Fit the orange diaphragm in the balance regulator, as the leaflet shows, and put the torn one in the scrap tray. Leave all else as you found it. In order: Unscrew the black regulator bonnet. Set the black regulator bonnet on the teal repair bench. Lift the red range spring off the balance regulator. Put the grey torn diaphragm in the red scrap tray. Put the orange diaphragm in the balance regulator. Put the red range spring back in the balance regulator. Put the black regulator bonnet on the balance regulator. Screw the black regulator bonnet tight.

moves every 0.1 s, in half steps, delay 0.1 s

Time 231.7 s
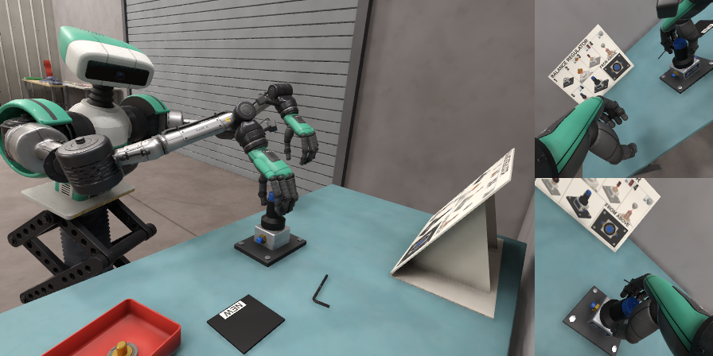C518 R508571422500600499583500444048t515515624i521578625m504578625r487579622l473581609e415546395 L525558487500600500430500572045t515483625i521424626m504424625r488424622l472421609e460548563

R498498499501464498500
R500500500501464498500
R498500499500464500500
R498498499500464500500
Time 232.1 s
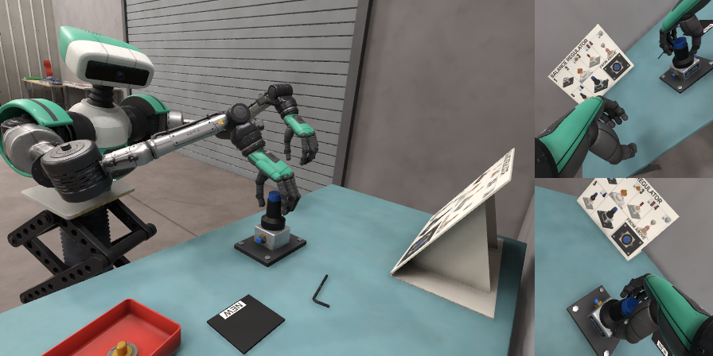C518 R508571422500600500595500469048t515515624i521578625m504578625r487579622l473581609e412548390 L525559487500600500430500572045t515483625i521424626m504424625r488424622l472421609e460548563

R498498499500464500500
R498498499502464501500e489500489
R498500499502464501500
R498498499501464498500
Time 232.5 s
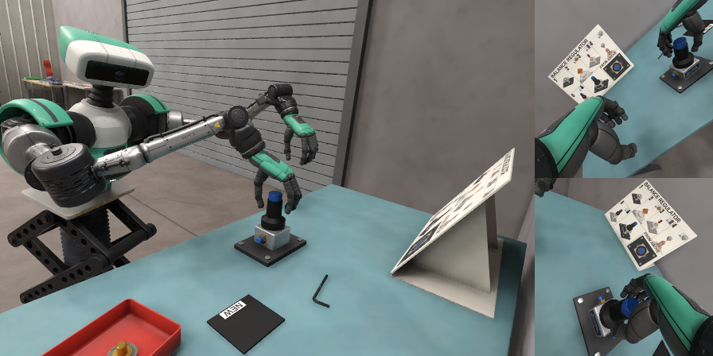C518 R507571422500600500600500496048t515515624i521578625m504578625r487579622l473581609e410549388 L525559487500600500430500572045t515483625i521424626m504424625r488424622l472421609e460548563

R499500502500464500500
R500498500500464500500
R498500499500464500500
R498500499500464500500
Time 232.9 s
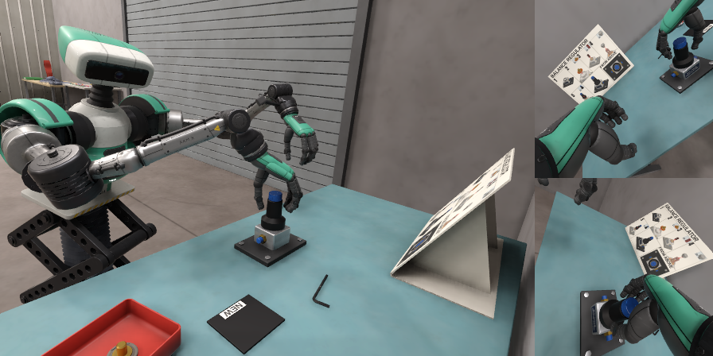C518 R507571422500600500598500520048t515515624i521578625m504578625r487579622l473581609e409550387 L525559487500600500430500572045t515483625i521424626m504424625r488424622l472421609e460548563

R497498501502464501500
R497498501502464501500
R498500499500464500500
R498500499500464500500
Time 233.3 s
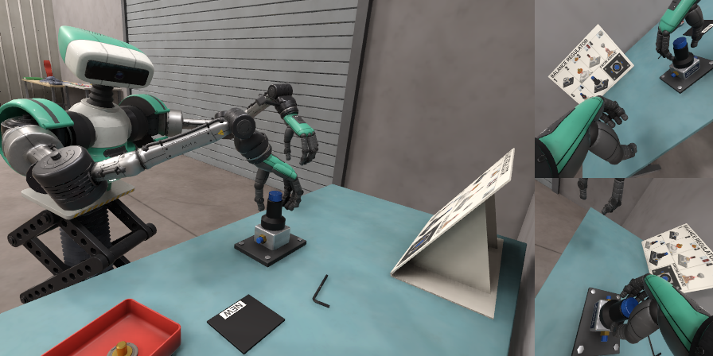C518 R507571422500600500587500549048t515515624i521578625m504578625r487579622l473581609e411551389 L525559487500600500430500572045t515483625i521424626m504424625r488424622l472421609e460548563

R500498500500464500500
R500498500500464500500
R498498499500462500500
R498500499500462500500
